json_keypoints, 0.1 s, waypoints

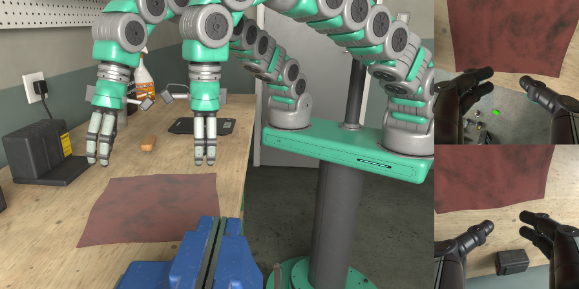R 878 -196 114, 33 2 -95, 68 70 25, 33, tips 0 -26 145, 12 25 147, -12 25 147. L 742 -49 110, 6 -1 -100, -72 -70 -4, 34, tips 0 26 145, 12 -25 146, -12 -25 146. Camera 1176 350 359, -71 -60 -36, -64 77 -2
{"right": {"points": [838.6, -197.9, 227.6, 859.8, -214.3, 107.6, 895.8, -177.2, 120.8], "thumb": [0.0, -25.8, 145.2], "index": [11.5, 24.7, 146.6], "middle": [-11.5, 24.7, 146.6]}, "left": {"points": [734.4, -47.5, 230.1, 722.3, -67.3, 109.4, 760.9, -29.9, 111.4], "thumb": [0.0, 25.9, 145.1], "index": [11.5, -25.0, 146.1], "middle": [-11.5, -25.0, 146.1]}}

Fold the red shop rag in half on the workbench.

{"right": {"points": [839.1, -198.2, 191.7, 862.9, -214.0, 72.1, 898.1, -176.5, 86.0], "thumb": [0.0, -26.1, 145.3], "index": [11.5, 24.9, 146.3], "middle": [-11.5, 24.9, 146.3]}, "left": {"points": [737.1, -46.8, 195.1, 725.4, -66.9, 74.4, 763.5, -29.1, 76.3], "index": [11.5, -25.1, 146.1], "middle": [-11.5, -25.1, 146.1]}}
